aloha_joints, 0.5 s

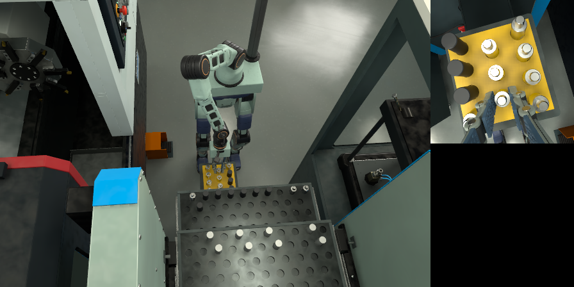R joints 43 50 29 131 -124 20 101, 429 -95 58, 26 -2 -97, -5 -100 0, 24. Torso joints 455. Base. Camera 1144 -276 1723, -46 10 -88, 13 99 4
[0.753, 0.873, 0.511, 2.284, -2.171, 0.349, 1.757, 0.17, 0.455, 0.000, 0.000, 0.000]

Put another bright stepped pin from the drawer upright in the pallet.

[0.753, 0.873, 0.512, 2.284, -2.171, 0.350, 1.757, 0.25, 0.455, 0.000, 0.000, 0.000]
